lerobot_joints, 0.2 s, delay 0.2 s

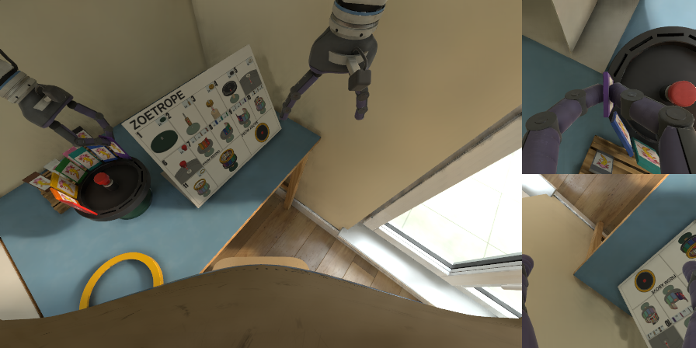R joints 124 9 -102 88 -84 32 78, 392 -118 1043, 0 0 -100, 0 100 0, 126, tips 0 -74 146, 0 74 147. L joints 113 51 -129 70 -66 49 99, 423 386 930, -6 -49 -87, -98 20 -5, 0, tips 0 6 146, 0 -9 146. Torso joints 475. Base. Camera 91 2 1328, 50 0 -86, 0 -100 0
{"right_j1.pos": 124.4, "right_j2.pos": 8.7, "right_j3.pos": -102.4, "right_j4.pos": 88.4, "right_j5.pos": -84.2, "right_j6.pos": 32.4, "right_j7.pos": 77.9, "right_grip.pos": 100, "right_thumb_x.pos": 0.0, "right_thumb_y.pos": -74.4, "right_thumb_z.pos": 146.1, "right_index_x.pos": 0.0, "right_index_y.pos": 73.7, "right_index_z.pos": 146.7, "left_j1.pos": 112.9, "left_j2.pos": 50.8, "left_j3.pos": -128.6, "left_j4.pos": 69.6, "left_j5.pos": -66.0, "left_j6.pos": 48.5, "left_j7.pos": 99.3, "left_grip.pos": 0, "left_thumb_x.pos": 0.0, "left_thumb_y.pos": 6.3, "left_thumb_z.pos": 145.7, "left_index_x.pos": 0.0, "left_index_y.pos": -8.8, "left_index_z.pos": 146.3, "t1.pos": 475.1, "forward.pos": 0.0, "left.pos": 0.0, "turn_left.pos": 0.0}

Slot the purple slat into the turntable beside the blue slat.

{"right_j1.pos": 124.3, "right_j2.pos": 8.7, "right_j3.pos": -102.4, "right_j4.pos": 88.5, "right_j5.pos": -84.2, "right_j6.pos": 32.4, "right_j7.pos": 77.9, "right_grip.pos": 100, "right_thumb_x.pos": 0.0, "right_thumb_y.pos": -74.4, "right_thumb_z.pos": 146.1, "right_index_x.pos": 0.0, "right_index_y.pos": 73.6, "right_index_z.pos": 146.8, "left_j1.pos": 110.3, "left_j2.pos": 51.8, "left_j3.pos": -125.5, "left_j4.pos": 69.5, "left_j5.pos": -67.0, "left_j6.pos": 46.5, "left_j7.pos": 97.6, "left_grip.pos": 0, "left_thumb_x.pos": 0.0, "left_thumb_y.pos": -5.0, "left_thumb_z.pos": 140.4, "left_index_x.pos": 0.0, "left_index_y.pos": 8.2, "left_index_z.pos": 138.0, "t1.pos": 475.6, "forward.pos": -0.1, "left.pos": 0.0, "turn_left.pos": 0.0}
